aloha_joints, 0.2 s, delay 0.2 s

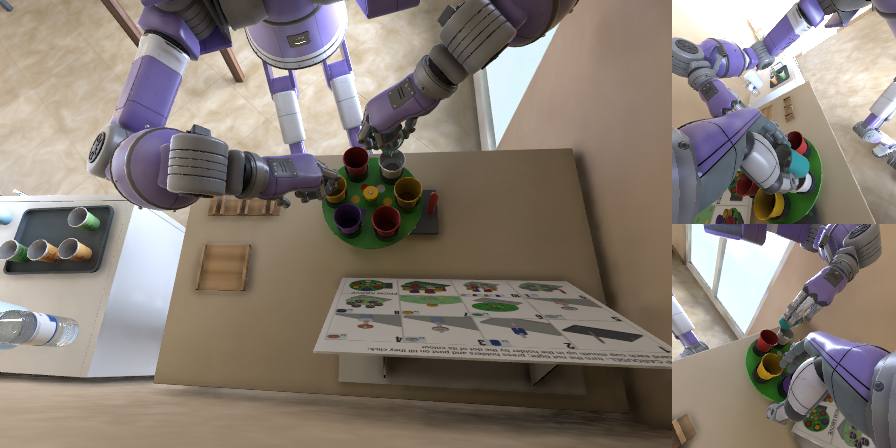R joints 108 34 -52 98 104 -91 -36, 479 -50 163, 0 0 -100, -17 99 0, 60, tips 15 9 124, 24 84 126, 6 84 125, -10 40 66. L joints -35 120 82 118 126 -64 -37, 415 117 175, -1 0 -100, 0 100 0, 38, tips 15 -19 124, 24 -71 126, 7 -72 125, -10 -41 61. Torso joints 311. Camera 782 16 721, -39 -4 -92, 20 97 -13
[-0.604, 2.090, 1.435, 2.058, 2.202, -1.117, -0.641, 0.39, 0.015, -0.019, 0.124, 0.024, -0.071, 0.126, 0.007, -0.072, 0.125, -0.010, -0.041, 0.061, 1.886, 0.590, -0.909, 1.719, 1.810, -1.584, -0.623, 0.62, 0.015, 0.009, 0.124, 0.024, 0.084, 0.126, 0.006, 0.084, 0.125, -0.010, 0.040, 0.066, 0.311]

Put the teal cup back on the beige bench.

[-0.548, 2.010, 1.425, 2.212, 1.995, -0.981, -0.605, 0.24, 0.015, -0.022, 0.124, 0.024, -0.071, 0.125, 0.007, -0.071, 0.125, -0.010, -0.041, 0.061, 1.886, 0.590, -0.910, 1.719, 1.809, -1.584, -0.622, 0.62, 0.015, 0.010, 0.124, 0.024, 0.084, 0.126, 0.006, 0.084, 0.125, -0.010, 0.040, 0.066, 0.311]
